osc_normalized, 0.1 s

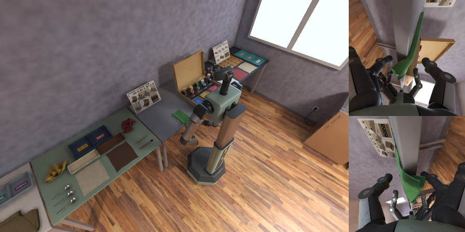R 388 -4 -4, 85 48 -19, -21 -1 -98, 64, tips 0 -42 145, 23 102 129, 0 39 147, -23 102 129. L 374 95 2, 89 -42 -18, 21 1 98, 66, tips 0 43 145, 23 -103 129, 0 -40 147, -23 -103 129. Base. Camera -487 985 1618, 50 -41 -76, -64 -77 -1

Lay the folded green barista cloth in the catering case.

[-0.009, 0.000, 0.011, 0.000, 0.000, 0.000, 0.06, 0.000, 0.022, 0.000, 0.000, 0.000, 0.000, 0.000, -0.022, 0.000, 0.000, 0.000, 0.000, -0.002, -0.002, 0.007, 0.000, 0.000, 0.000, 0.01, 0.000, -0.019, 0.000, 0.000, 0.000, 0.000, 0.000, 0.020, 0.000, 0.000, 0.000, 0.000, 0.000, 0.000, 0.000]
